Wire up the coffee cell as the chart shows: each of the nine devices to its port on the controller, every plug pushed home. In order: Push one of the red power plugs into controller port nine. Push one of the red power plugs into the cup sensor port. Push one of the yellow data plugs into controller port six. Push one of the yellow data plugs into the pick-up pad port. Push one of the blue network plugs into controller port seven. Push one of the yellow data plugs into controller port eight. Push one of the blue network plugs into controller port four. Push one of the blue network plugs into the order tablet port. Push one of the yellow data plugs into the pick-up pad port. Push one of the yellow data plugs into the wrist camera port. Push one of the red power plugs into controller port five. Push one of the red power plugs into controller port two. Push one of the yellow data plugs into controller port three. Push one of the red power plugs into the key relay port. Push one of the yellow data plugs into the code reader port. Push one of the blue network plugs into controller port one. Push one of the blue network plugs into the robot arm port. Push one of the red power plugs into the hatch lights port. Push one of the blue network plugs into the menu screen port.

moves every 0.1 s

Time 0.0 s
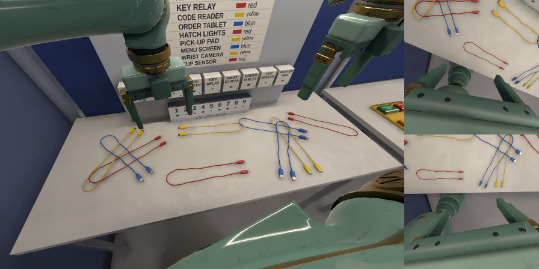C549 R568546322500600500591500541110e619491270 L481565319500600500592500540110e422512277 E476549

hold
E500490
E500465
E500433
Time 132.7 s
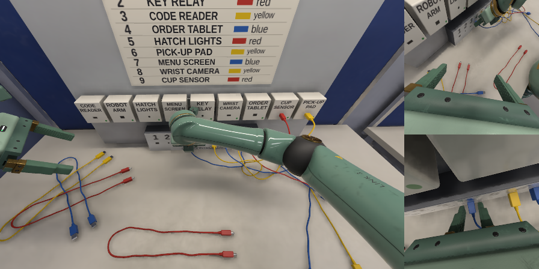C544 R491613353500587550600499502029e561569305 L421575312556577532550500413110e364540227 E497544

hold
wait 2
R500496498500499500500
R500492495500498500500
R500486492500497500500
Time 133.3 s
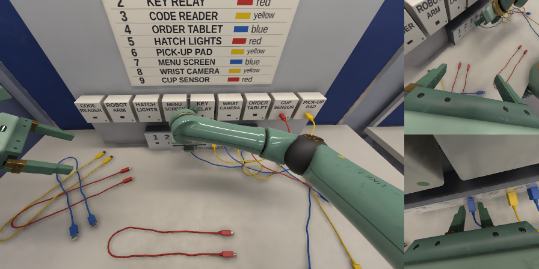C544 R492611352499587550600499504029e562569305 L421575312556577532550500413110e364540227 E497544

R500481488500495500500e508490504
R504481485500491500500
R510483483500488500500
R517487480499485500500
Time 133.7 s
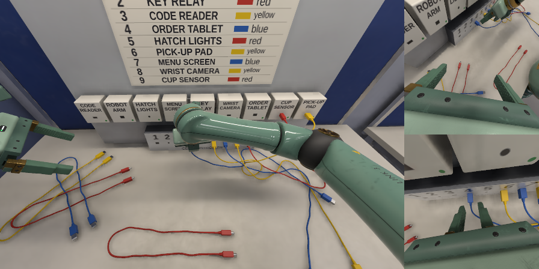C544 R494603345492587549598499519029e568565306 L421575312556577532550500413110e364540227 E497544

R522489478499482500500
R524491477500481500500
R525492476500481500500
R525492476499481500500
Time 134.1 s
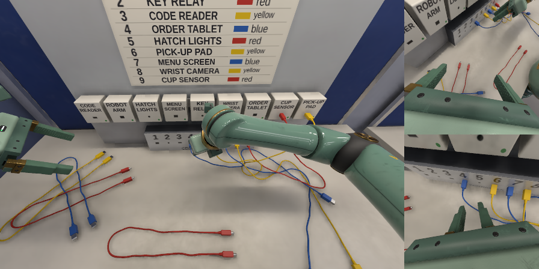C544 R504600335478586545589499545029e585565303 L421575312556576532550500413110e364540227 E497544

R525492476499481499500
R525492476500481499500
R525492476500481500500
R526491476499480500500
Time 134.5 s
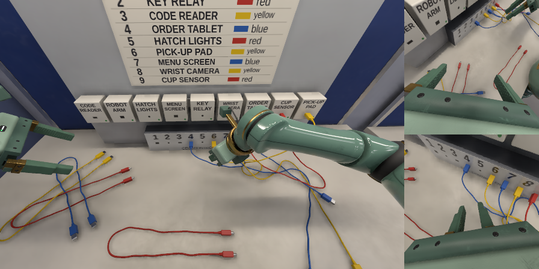C544 R515596325467587538573498568029e601564296 L421575312556576532550500413110e364540227 E497544

R526491477499480500500
R525493478500480500500
R524496479500481500500
R523498481499481500500
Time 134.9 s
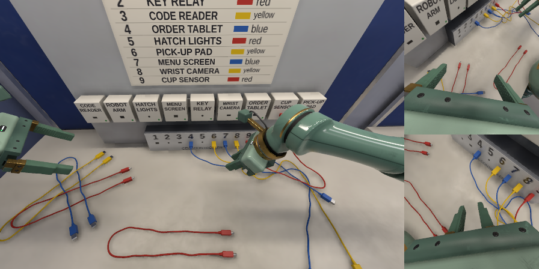C544 R526593316458587527551498586029e616562285 L421575312556576532550500413110e364540227 E497544

R522500483499480500500
R521501485500480500500
R521502485500481500500
R521501485499481500500
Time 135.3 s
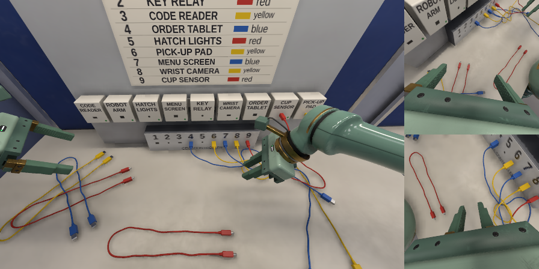C544 R535594309452587513524499597029e626559275 L421575312556577532550500413110e364540227 E497544

R522501485499481500500
R522501486500481500500
R522501485500480500500
R522501485500481500500
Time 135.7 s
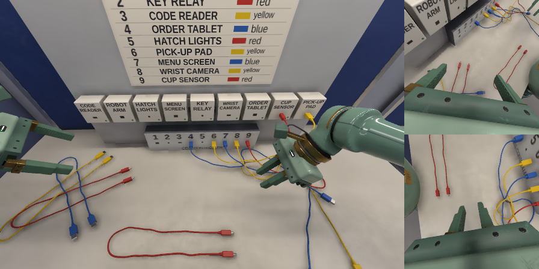C544 R544594303450587499495499600029e632556266 L421575312556577532550500413110e364540227 E497544

R522501486500481500500
R522501486500481500500
R521501486500482499500
R513500491499488499500
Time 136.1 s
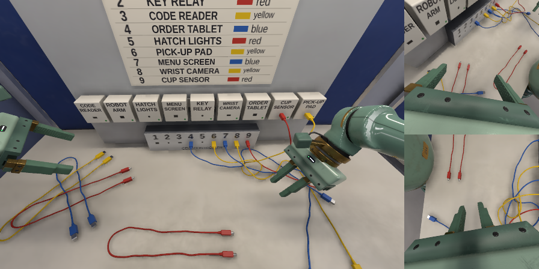C544 R553595297452587486470499595029e635553260 L421575312556577532550500413110e364540227 E497544

R504500497
hold
hold
R510501493501493500500
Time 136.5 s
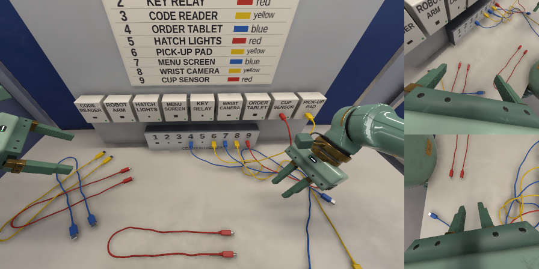C544 R554595297453587484467499594029e635553260 L421575312556577532550500413110e364540227 E497544

R519502487501485500503
R523502484501481500500
R524502485500480500500
R523501487500480500496
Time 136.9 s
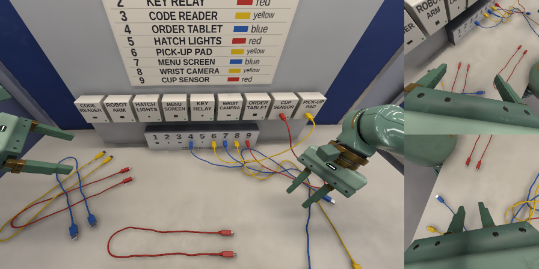C544 R564596290459587473442498582032e637550255 L421575312556577532550500413110e364540227 E497544

R522501489500481500500
R520502492499481500500
R519503494499481499500
R519503497500481499500
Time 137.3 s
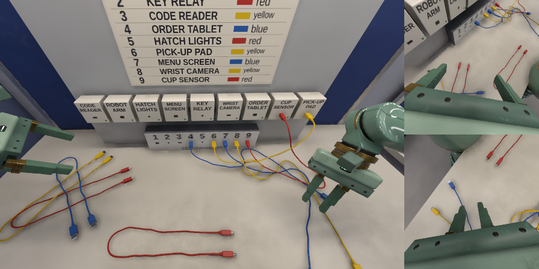C544 R572597287468587462422498562028e638549254 L421575312556577532550500413110e364539227 E497544

R518503497500481500500
R518503497500481500500
R518503497500480499500
R518502498500480499500
